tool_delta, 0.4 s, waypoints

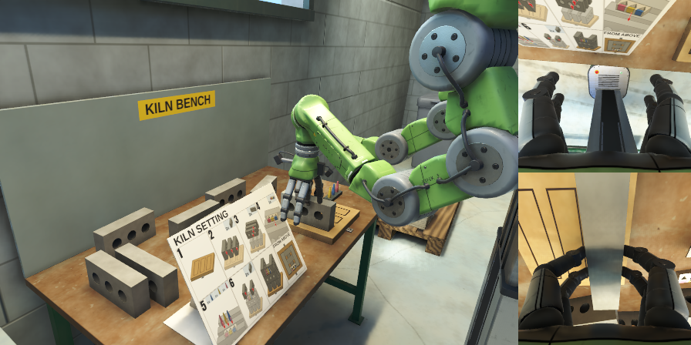R 200 557 1204, 1 100 -1, -57 0 -82, 43, tips 18 -29 146, 18 30 146, -18 30 146, -18 -29 146. L 127 413 836, 0 100 0, 53 0 85, 126, tips 18 74 147, 18 -74 147, -18 -74 147, -18 74 147. Base. Camera 681, 1 35 94, 100 -3 0

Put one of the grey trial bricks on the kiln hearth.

R500502498500500500485t500534486i500453476m500453476r500547476 L499500500500500500500 B500500500
